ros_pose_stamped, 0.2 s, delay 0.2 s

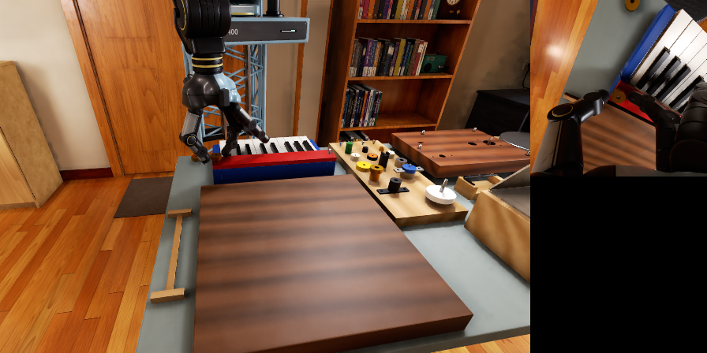R 553 -241 57, 0 0 -100, -23 97 0, 31, tips 0 -28 176, 30 123 159, 0 26 178, -30 123 159. Camera 1136 -387 337, -78 37 -51, 42 91 1
pose: {position: {x: 0.5534, y: -0.2410, z: 0.0568}, orientation: {x: -0.118, y: 0.993, z: 0.002, w: 0.001}}
gripper: {position: 0.0313}
thumb: {thumb_x: 0.0000, thumb_y: -0.0283, thumb_z: 0.1757}
index: {index_x: 0.0303, index_y: 0.1229, index_z: 0.1587}
middle: {middle_x: 0.0000, middle_y: 0.0263, middle_z: 0.1777}
ring: {ring_x: -0.0303, ring_y: 0.1228, ring_z: 0.1588}

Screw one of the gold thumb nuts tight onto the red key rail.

pose: {position: {x: 0.5536, y: -0.2403, z: 0.0566}, orientation: {x: -0.521, y: 0.853, z: 0.003, w: 0.002}}
gripper: {position: 0.0312}
thumb: {thumb_x: 0.0000, thumb_y: -0.0279, thumb_z: 0.1758}
index: {index_x: 0.0303, index_y: 0.1256, index_z: 0.1560}
middle: {middle_x: 0.0000, middle_y: 0.0260, middle_z: 0.1777}
ring: {ring_x: -0.0303, ring_y: 0.1252, ring_z: 0.1570}
